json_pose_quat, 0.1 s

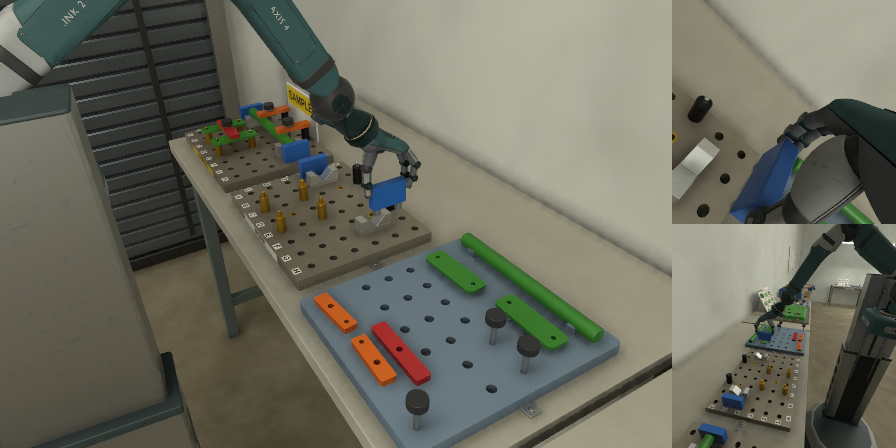R 112 -598 1012, -1 0 -100, 7 -100 0, 71, tips 15 5 125, 24 91 126, 7 91 125. Base. Camera -715 -177 1529, 79 -29 -54, -38 -92 -6
{"arm": {"position": [0.112, -0.598, 1.012], "rotation": [0.001, -0.999, -0.035, 0.005], "gripper": 0.071, "thumb": [0.015, 0.005, 0.125], "index": [0.024, 0.091, 0.126], "middle": [0.007, 0.091, 0.125]}, "base": [0.000, 0.000, 0.000]}

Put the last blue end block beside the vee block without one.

{"arm": {"position": [0.111, -0.598, 1.013], "rotation": [0.000, -0.999, -0.035, 0.004], "gripper": 0.056, "thumb": [0.016, 0.024, 0.124], "index": [0.023, 0.081, 0.126], "middle": [0.007, 0.081, 0.124]}, "base": [0.019, 0.000, 0.000]}
